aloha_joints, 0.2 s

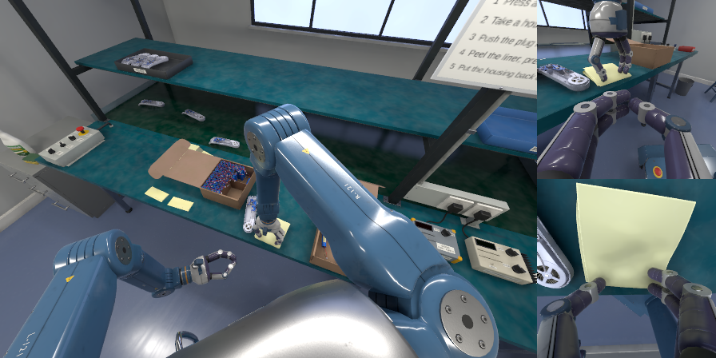R joints 108 -11 103 30 -9 111, 445 -171 773, -6 1 -100, -66 -75 3, 57, tips 0 -37 145, 12 37 147, -12 37 145. L joints 77 -1 77 88 -80 -91, 414 -9 786, -4 -98 -18, -100 4 0, 0, tips 0 12 144, 12 -3 146, -12 -3 146. Torso joints 794. Camera 149 -32 1551, 57 -27 -77, -41 -91 1
[1.341, -0.010, 1.339, 1.542, -1.388, -1.592, 0.00, 0.000, 0.012, 0.144, 0.012, -0.003, 0.146, -0.012, -0.003, 0.146, 1.892, -0.184, 1.798, 0.526, -0.153, 1.944, 0.46, 0.000, -0.037, 0.145, 0.012, 0.037, 0.147, -0.012, 0.037, 0.145, 0.794]

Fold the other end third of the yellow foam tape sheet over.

[1.338, -0.010, 1.329, 1.541, -1.388, -1.582, 0.00, 0.000, -0.012, 0.130, 0.012, 0.016, 0.135, -0.012, 0.016, 0.135, 1.860, -0.176, 1.772, 0.502, -0.145, 1.966, 0.46, 0.000, -0.038, 0.145, 0.012, 0.037, 0.147, -0.012, 0.037, 0.146, 0.794]
